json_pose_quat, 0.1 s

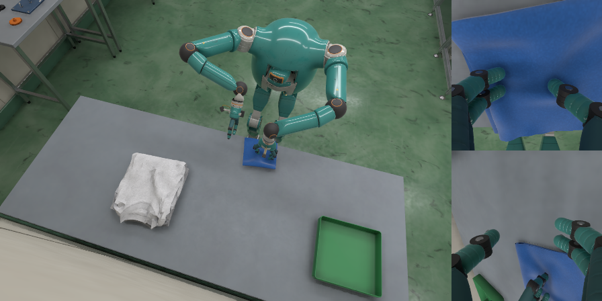R 528 -173 98, 64 0 -77, -77 0 -64, 64, tips 0 -41 145, 12 40 147, -12 40 147. L 553 23 19, 0 1 -100, -7 -100 -1, 50, tips 0 34 145, 12 -33 147, -12 -33 147. Base. Camera 1207 -7 1218, -45 -13 -88, -29 96 1
{"right": {"position": [0.528, -0.173, 0.098], "rotation": [0.242, -0.665, 0.664, -0.242], "gripper": 0.064, "thumb": [0.000, -0.041, 0.145], "index": [0.012, 0.040, 0.147], "middle": [-0.012, 0.040, 0.147]}, "left": {"position": [0.553, 0.023, 0.019], "rotation": [0.003, -0.999, 0.035, 0.000], "gripper": 0.050, "thumb": [0.000, 0.034, 0.145], "index": [0.012, -0.033, 0.147], "middle": [-0.012, -0.033, 0.147]}, "base": [0.000, 0.000, 0.000]}

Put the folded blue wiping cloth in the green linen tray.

{"right": {"position": [0.528, -0.173, 0.097]}, "left": {"position": [0.552, 0.022, 0.018], "rotation": [0.001, -0.999, 0.034, 0.001], "gripper": 0.051, "thumb": [0.000, 0.034, 0.146], "index": [0.012, -0.034, 0.147], "middle": [-0.012, -0.034, 0.147]}, "base": [-0.005, 0.000, 0.000]}
